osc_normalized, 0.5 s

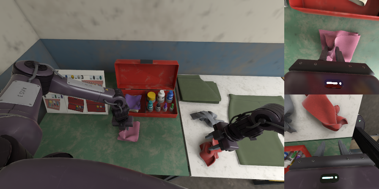R 407 -237 133, -7 24 -97, -96 -26 0, 44. L 390 214 34, 0 0 -100, 26 -97 0, 24. Base. Head 17 52. Camera 128 22 758, 59 18 -79, 30 -96 0

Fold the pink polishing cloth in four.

[0.000, 0.000, 0.000, 0.000, 0.000, 0.000, 0.20, -0.027, 0.098, 0.027, 0.002, 0.004, -0.001, 0.31, 0.000, 0.000, 0.000, 0.000, 0.000]
